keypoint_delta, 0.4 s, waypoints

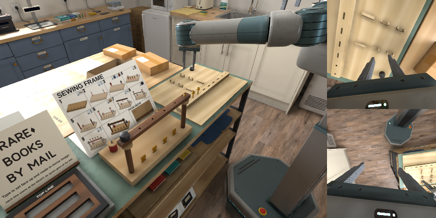R 733 249 1274, 0 100 0, -85 0 -53, 128. L 157 592 1202, 1 100 -1, -98 1 22, 50. Base. Camera 679, -1 62 79, 100 2 0

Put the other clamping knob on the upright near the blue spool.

R501500501500501499500500499 L541527606498499491500500511 B500500500
